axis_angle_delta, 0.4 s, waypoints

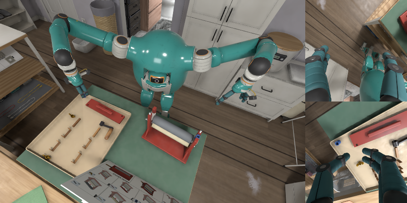R 347 -386 133, 0 0 -100, 59 81 0, 29, tips 0 -24 146, 12 23 147, -12 22 147. L 240 420 182, 0 0 -100, 42 -91 0, 126, tips 0 75 145, 12 -74 147, -12 -74 147. Base. Camera 777 82 782, -58 -9 -81, -21 98 5

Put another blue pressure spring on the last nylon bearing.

right position: -5.0 -6.3 -6.3; rotation: -0.01 0.12 0.99 0.5; gripper: 2.9; thumb: 0.0 0.0 0.0; index: 0.0 0.0 0.0; middle: 0.0 0.1 0.0
left position: 0.0 0.0 0.0; rotation: 0.91 0.41 -0.07 0.1
